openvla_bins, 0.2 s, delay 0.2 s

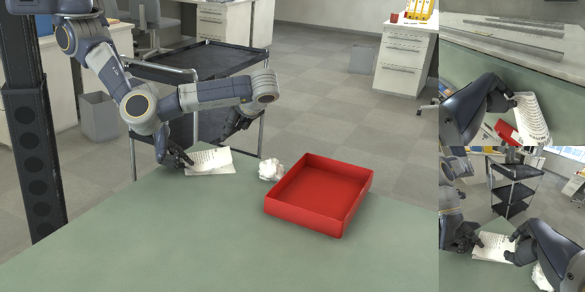R 15 -34 1221, -43 79 43, 9 -44 90, 12, tips 15 28 125, 16 65 125, 6 44 75, -10 40 66, -21 39 59. L -92 54 1277, 86 49 16, 45 -86 23, 0, tips 12 -40 125, 17 -51 125, 6 -45 63, -10 -43 56, -22 -41 51. Camera 629, 3 -90 -44

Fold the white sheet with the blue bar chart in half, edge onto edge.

119 124 147 129 117 123 38 128 128 128 128 128 128 128 128 128 128 128 128 128 128 128 128 128 128 128 128 128 0 127 129 129 128 128 129 128 128 128 128 128 128 128 128 128
